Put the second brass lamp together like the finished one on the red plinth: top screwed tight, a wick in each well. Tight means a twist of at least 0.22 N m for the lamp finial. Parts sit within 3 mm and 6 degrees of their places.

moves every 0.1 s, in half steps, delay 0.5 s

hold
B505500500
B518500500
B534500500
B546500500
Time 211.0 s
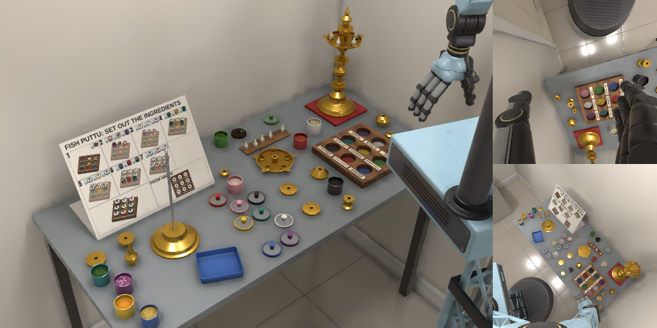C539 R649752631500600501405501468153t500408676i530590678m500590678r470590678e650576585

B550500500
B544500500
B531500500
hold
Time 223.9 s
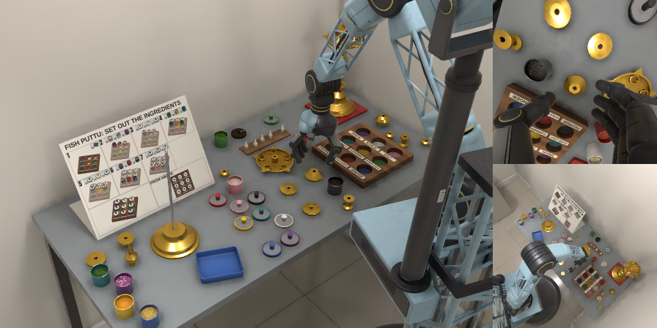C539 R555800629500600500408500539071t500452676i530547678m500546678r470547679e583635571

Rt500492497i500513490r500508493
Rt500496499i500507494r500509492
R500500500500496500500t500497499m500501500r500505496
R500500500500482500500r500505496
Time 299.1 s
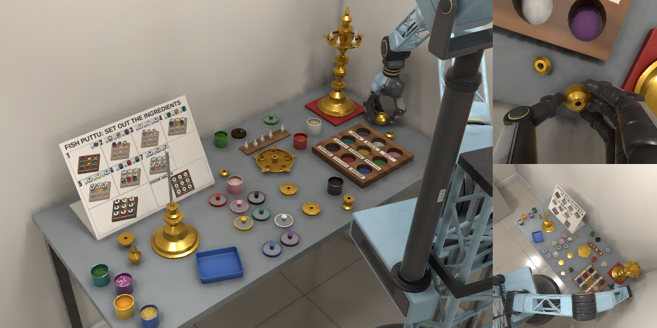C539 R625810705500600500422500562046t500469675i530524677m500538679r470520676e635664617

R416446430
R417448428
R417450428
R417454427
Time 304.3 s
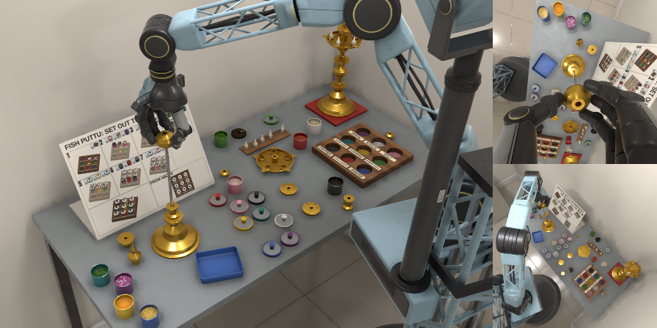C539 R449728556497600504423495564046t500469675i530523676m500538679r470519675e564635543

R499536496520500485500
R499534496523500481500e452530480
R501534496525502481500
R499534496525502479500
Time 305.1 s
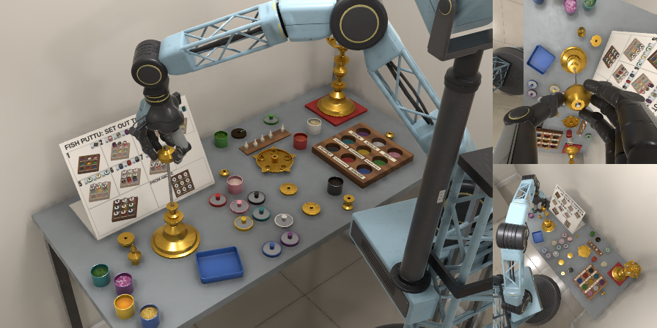C539 R449741556509598519423495564046t500469675i530523676m500538679r470519675e553642539

R501546496525502481500
R502566498516500486500
R504584501507500493500
R504594501
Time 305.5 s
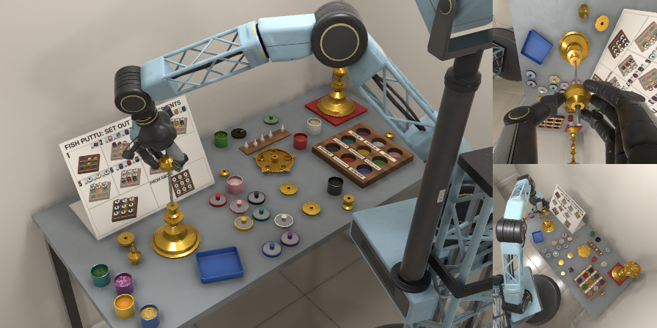C539 R448747555523591535423495564046t500469676i530523675m500538679r470519675e542650533

R504588501
R504572501
R504554501
R504538501
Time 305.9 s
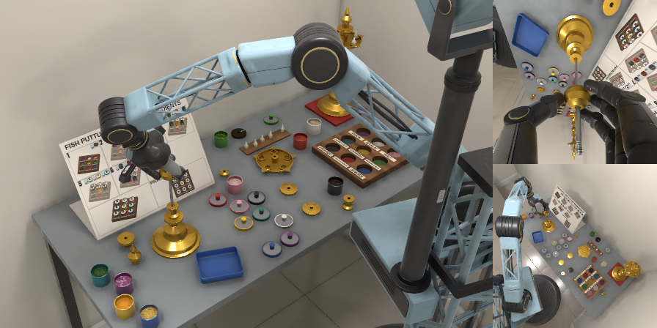C539 R448757555531584544423495564046t500469676i530524676m500538679r470519675e534659528

R504530501t500513496i500496499m500482495
R504520501t500504499i500499500m500494499
Rt500499500i500501500m500501500
R504502501r500501500
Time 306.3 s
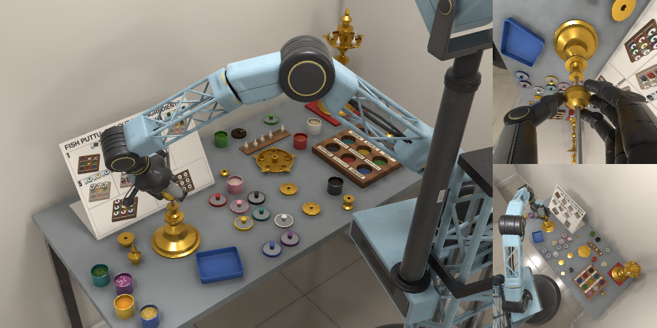C539 R448775555531584545423495564046t500469676i530524676m500538679r470519675e529665528

Rt500499500i500501500r500502500
Rt500499500m500500499
Rt500497500i500503500m500502500r500504500
Rt500492500i500510501m500505500r500511502
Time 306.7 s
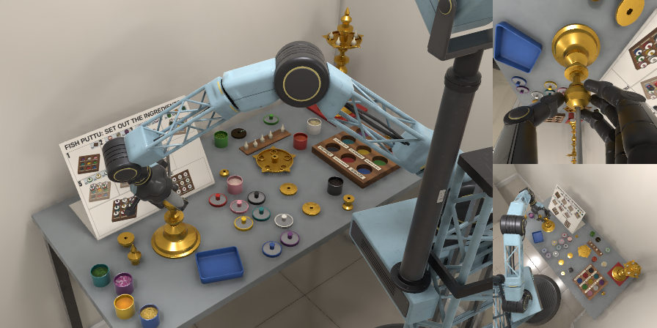C539 R448779555531584545423494564048t500468676i530525676m500539679r470519675e528666528

Rt500490500i500516501m500509499r500517502
Rt500490500i500517501m500507499r500517502
Ri500509501m500503499r500512501
Ri500503501m500498500r500507501
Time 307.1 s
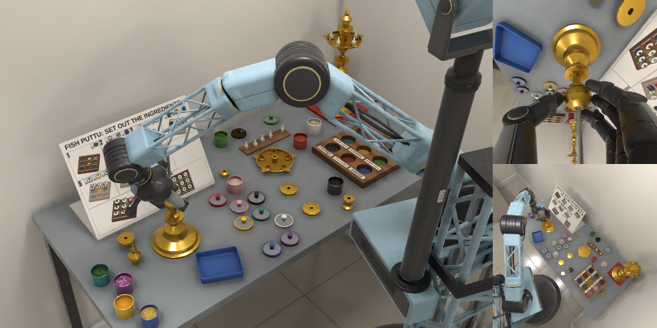C539 R448779555531584545423495564051t500467676i530527676m500541679r470521675e528666528

Rr500504501
Rt500492503i500511502m500504502r500514503
Rt500477505i500537501m500520503r500535502
Rt500462503i500556494m500530502r500558493
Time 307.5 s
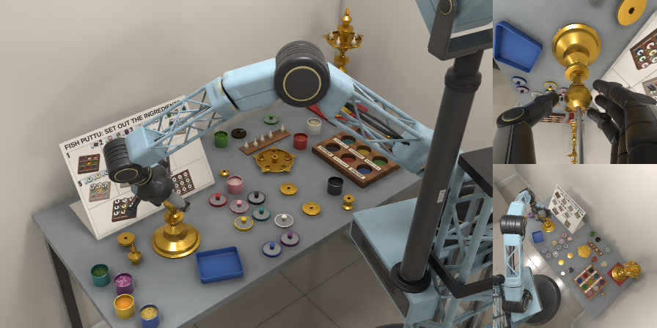C539 R448779555531584545423495564069t500457676i530543677m500549678r470539677e528666528

Rt500460498i500559484m500536498r500559484
Rt500474496i500545479m500526496r500547478
Rt500486496i500524486m500514497r500524485
Rt500492497i500513490r500514490
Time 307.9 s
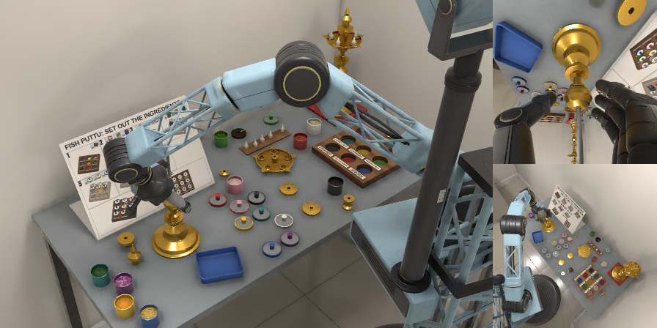C539 R448779555531584544423495564094t500443680i530566681m500559681r470565681e528666528

Rt500495498
R498500498
R486496482
R470492464i500501499
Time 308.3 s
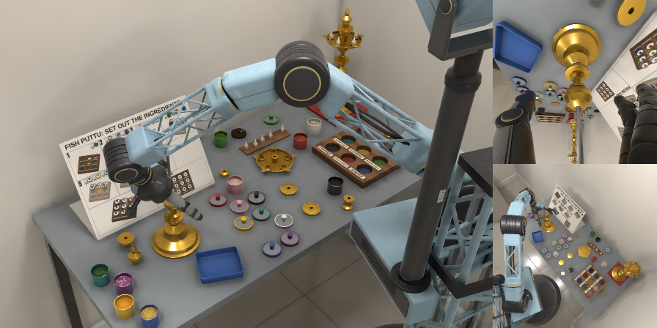C539 R448779555531584545423495564153t500412678i530619662m500589678r470618662e528666528

R463476459
R466458469498502502500
R484426498496506503500e513484512
R505404527493508505500
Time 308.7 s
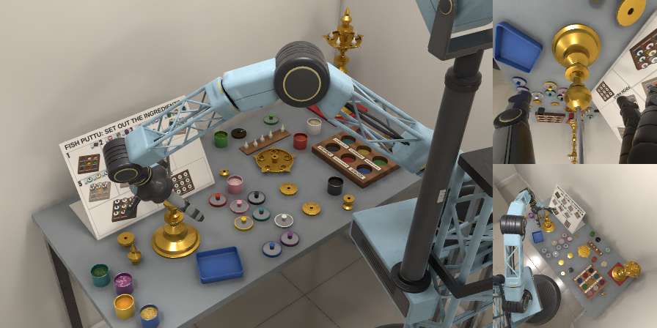C539 R446779553531584544423495564153t500407676i530624657m500591678r470625657e527667528

R525396552491508507500
R545406560489508509500
R562422567489508509500
R575438570489508507500t500502500m500498500
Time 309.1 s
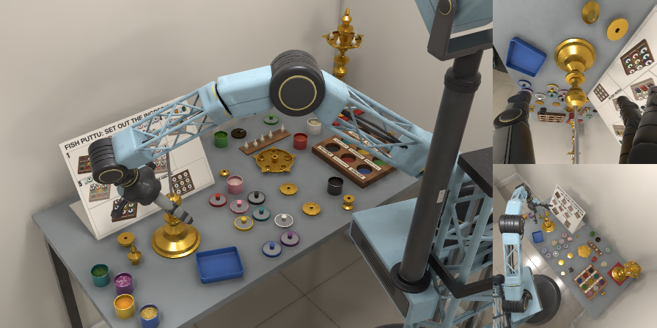C539 R441771548531585543424495565153t500407676i530625657m500590678r470625657e526669526

R585454574491508505500t500506500m500495500
R589468572491508507500t500509500m500492500
R593480573493506507500t500510500m500490500
R598488571493506505500t500510500m500490500
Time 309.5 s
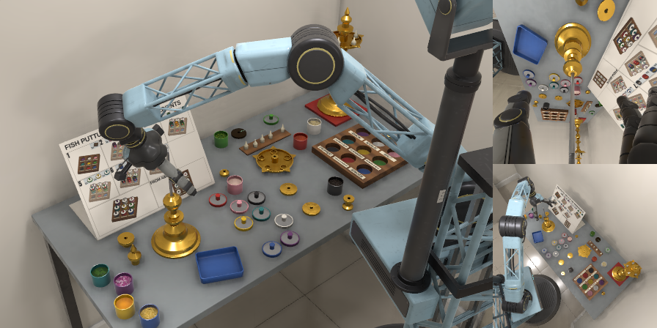C539 R449752559528589535428495570153t500407676i530625657m500591678r470625657e539654534

R600498570493506505500t500509500m500490500
R600504570493506505500t500507500m500490500
R600508568493504505500t500506500m500489500
R598512565494504503500t500506500m500489500
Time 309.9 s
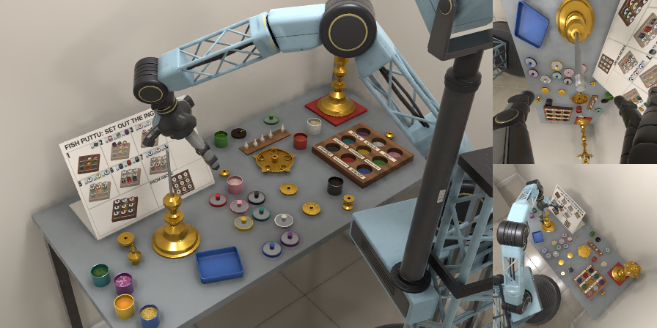C539 R467745574525592529432496573143t500416676i530625657m500582678r470625657e556639540

R598516565496504503500t500507500m500489500
R600518566495504505500t500508499m500489499
R601522564495502505500t500508499m500489499
R601524564495502505500t500508499m500489500
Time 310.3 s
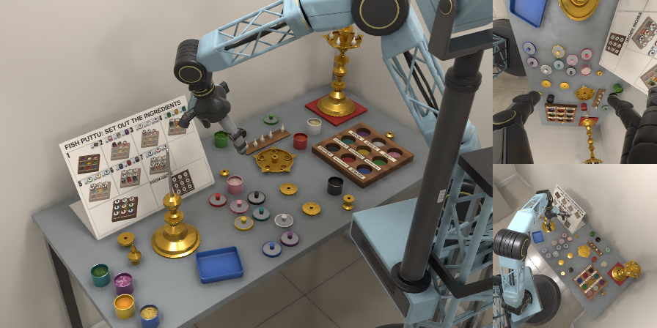C539 R490746589522595523434497575118t500426677i530625657m500567678r470625657e572630544

R599526563496504503500t500508500m500489496
R599528563496504503500t500509500m500488491
R599530563496504503500t500510500m500488486
R596530565495504505500t500510500m500490486
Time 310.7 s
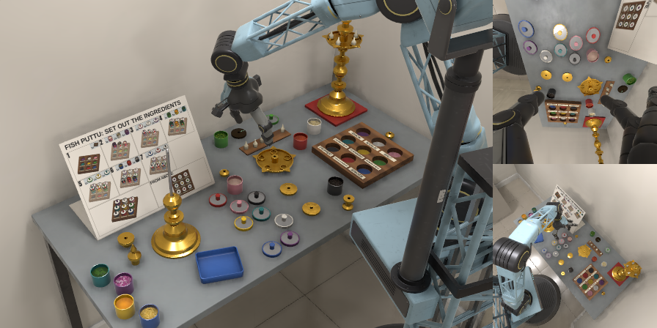C539 R511751602519596520436497577096t500435676i530625657m500553678r470625657e585625546

R596530565497504506500t500509498m500490491
R597534563497504506500t500510493m500491496
R597536563496506503500t500511488m500497499
R594538565496506503500t500511485m500496500
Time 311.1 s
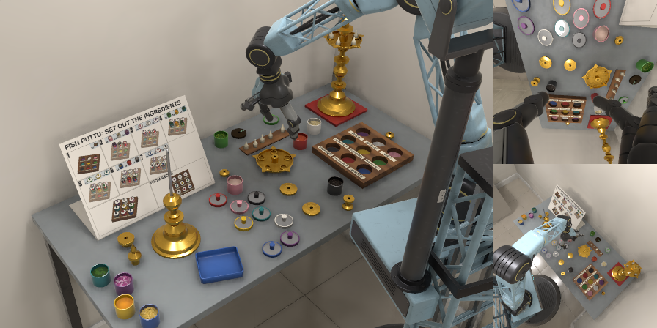C539 R531757615517597516438498578070t500445676i530625657m500537666r470625657e594622548

R594540565497506504500t500510488
R594540565497506506500t500509493
R592540565497506506500t500508497
R592544565497506506500t500496505i500499501m500497499r500499501
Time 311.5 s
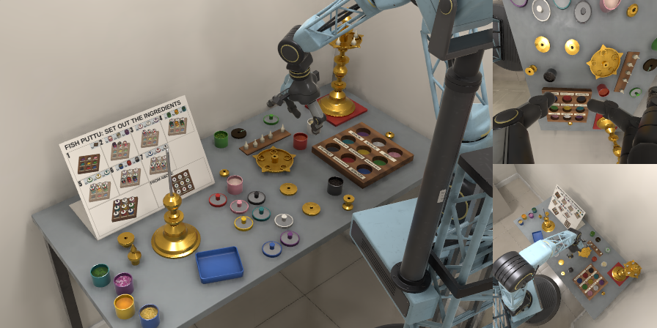C539 R548763626514598513440498580050t500456670i530625657m500529660r470625657e600622553

R590546564497506504500t500499503i500495504m500491496r500497503
R590546564497508504500t500497500i500501500m500501500r500500499
R590548566497508504500t500502497i500501499m500503501r500501499
R588550564497508506500
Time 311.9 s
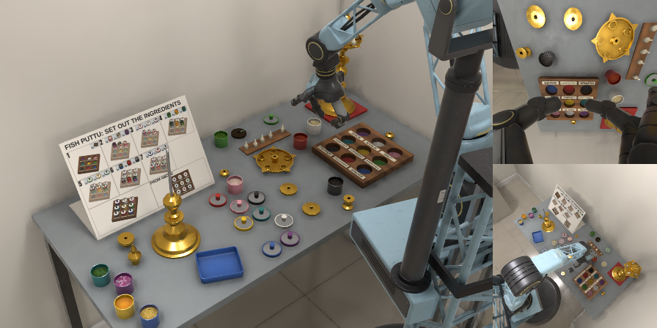C539 R567771639511599509443499582036t500468657i530625657m500527660r470625657e604624562

R588552564497508506500t500504499
R586552566497508506500t500505499i500499501m500495499r500498501
R584554564497508506500t500508497i500493506m500489495r500494505
R584556564499510504500t500501500i500501500m500499500r500501500e551546569
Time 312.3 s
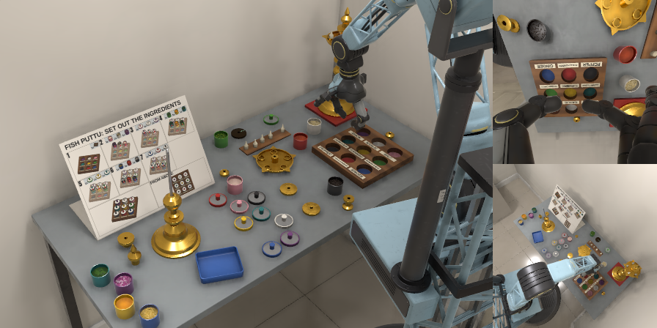C539 R586781653509599506447499585036t500466659i530623658m500525659r470623658e609629574

R584558564499510504500t500500501m500505502e554550568
R582558563499510506500e552552567
R575556560499508506500m500504501e546554563
R567552555499508504500e543552554
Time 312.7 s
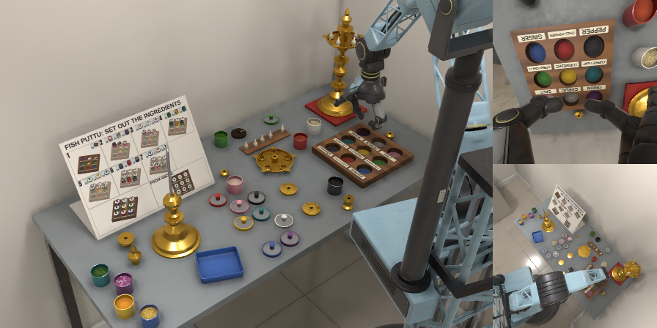C539 R604792665505600502452500588028t500471657i530623659m500522658r470622659e617637589

R551542541500506502500
R535528527500506502500
R517512512
R507504505
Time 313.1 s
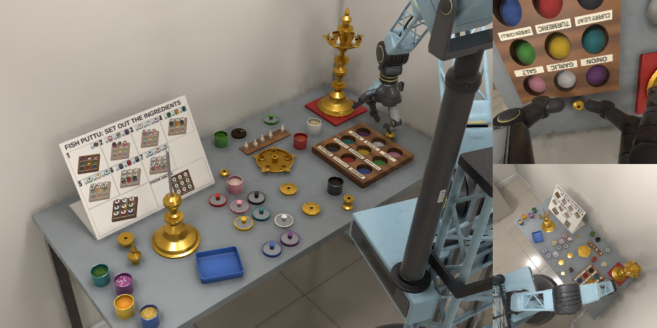C539 R622805680501600500459500591032t500471658i530624657m500526660r470624657e628648603

hold
hold
R500514500
R500528500
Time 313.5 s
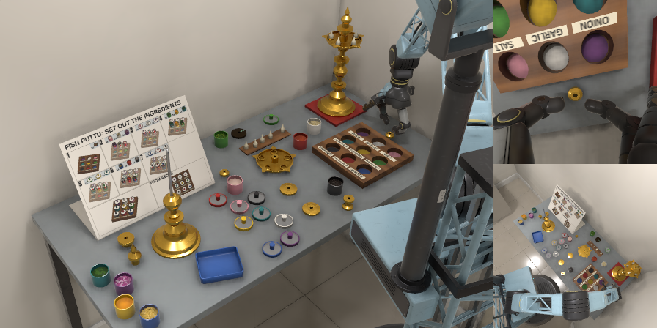C539 R628810685500600499462501593032t500471658i530624657m500526660r470624657e633655609

R500534500
R500526500
R500520500
R500516500t500503500m500498500
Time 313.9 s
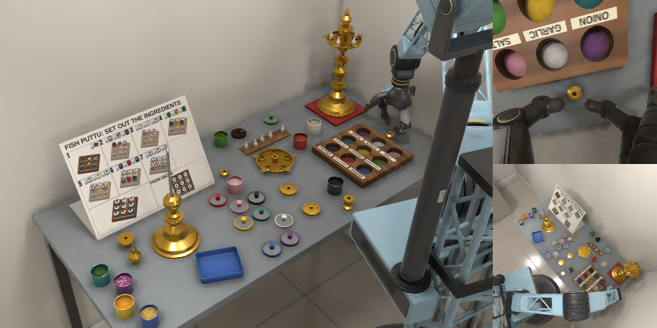C539 R629811685500600500462500593032t500471658i530624657m500526660r470624657e633655610

R500510498t500506500m500495500
Rm500492500
Rm500495500
R500498500t500498500m500499500
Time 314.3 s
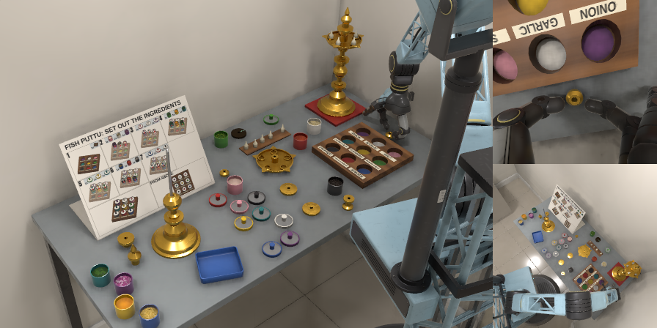C539 R629817685500600500462500593032t500471658i530624657m500526660r470624657e633658613

Rt500503497i500497502m500493496r500497503
Rt500507495i500493506m500486493r500494505
Rt500512494i500493506m500481490r500493506
Ri500492506r500492506
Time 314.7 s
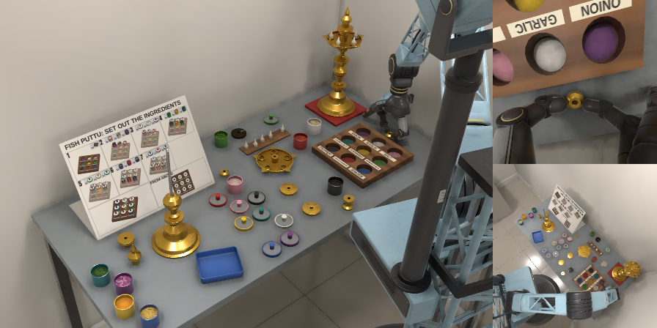C539 R628818685500600500462500593024t500475659i530624657m500522661r470624657e633659613

R500496500t500513494i500492506m500480490r500492506
R500488500i500492506r500492506
R498476500t500513493i500492505m500481490r500492505
R491454495i500492505r500492505
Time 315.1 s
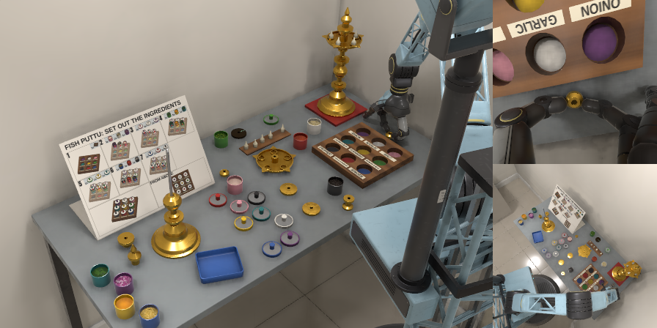C539 R629818685500600500462500593024t500475658i530619661m500521660r470620661e633659613

R481432489i500492505r500492505
R462416479500498500500i500492505r500492505
R444412468i500492504r500492504
R433414461500496500500
